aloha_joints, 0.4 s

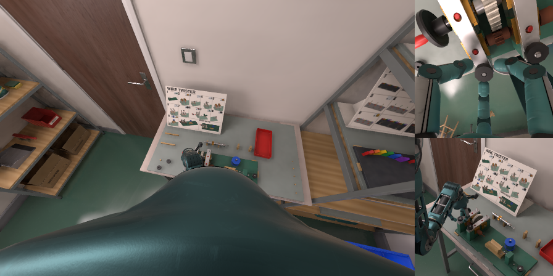R joints -19 -11 115 7 -65 170, 357 111 125, 0 0 -100, -87 -49 0, 37, tips 0 -27 152, 23 13 152, -23 13 153. Torso joints 834. Base. Camera 96 4 912, 50 3 -87, 7 -100 0
[-0.340, -0.200, 2.015, 0.122, -1.128, 2.960, 0.25, 0.000, -0.027, 0.152, 0.023, 0.013, 0.152, -0.023, 0.013, 0.153, 0.834, 0.000, 0.000, 0.000]

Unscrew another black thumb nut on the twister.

[-0.342, -0.200, 2.015, 0.123, -1.129, 2.958, 0.19, 0.000, -0.023, 0.152, 0.019, 0.011, 0.152, -0.018, 0.010, 0.153, 0.834, 0.000, 0.000, 0.000]
